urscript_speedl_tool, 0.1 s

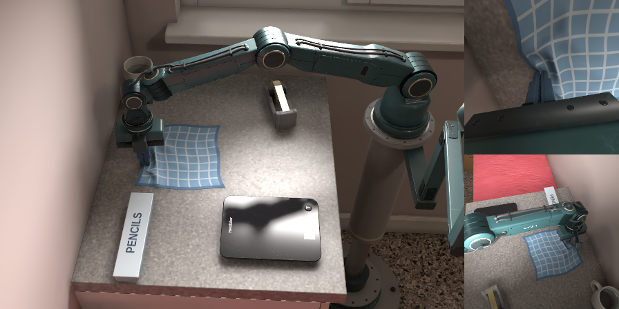R -221 1035 913, -1 100 0, 100 1 9, 2. Camera 1909, 0 74 67, 100 0 0

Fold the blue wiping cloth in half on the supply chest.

speedl(in_tool([0.000, 0.000, 0.000, 0.00, 0.00, 0.00]), a=5)
rq_move(255)
